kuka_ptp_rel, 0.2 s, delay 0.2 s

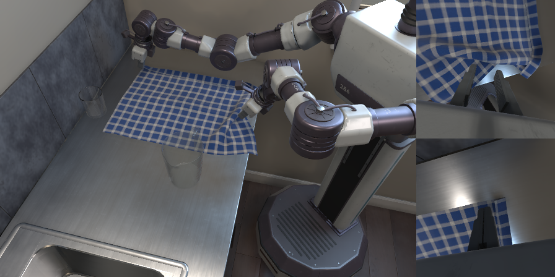R joints 44 40 26 53 6 -94 -5, 507 -718 33, 11 -26 -96, -72 -69 10, 0. L joints 91 -17 -97 103 -58 -18 -43, 313 -270 58, 4 -49 -87, -94 -32 13, 37. Torso joints 764. Camera 837 351 869, -33 -55 -76, -85 52 0

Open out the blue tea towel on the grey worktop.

R: PTP_REL {A1 0.04, A2 0.02, A3 0.00, A4 -0.05, A5 -0.02, A6 0.01, A7 0.01}
R: GRIP(0.2)
L: PTP_REL {A1 0.01, A2 -0.18, A3 0.18, A4 -0.09, A5 -0.39, A6 0.07, A7 -0.08}
